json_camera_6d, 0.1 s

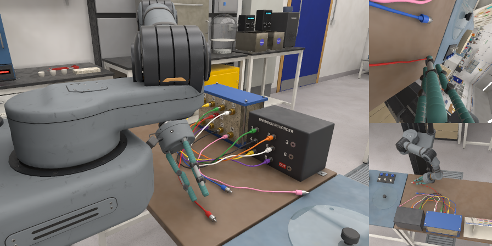R 41 180 691, 40 84 -36, 91 -42 2, 28. Base. Camera 473, 0 -93 -37
{"arm": {"position": [0.041, 0.180, 0.691], "rotation": [0.141, 0.335, 0.931, 0.905, -0.425, 0.016], "gripper": 0.028}, "base": [0.000, 0.000, 0.000]}

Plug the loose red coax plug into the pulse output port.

{"arm": {"position": [0.044, 0.183, 0.687], "rotation": [0.140, 0.335, 0.932, 0.905, -0.424, 0.016], "gripper": 0.028}, "base": [0.000, 0.000, 0.000]}
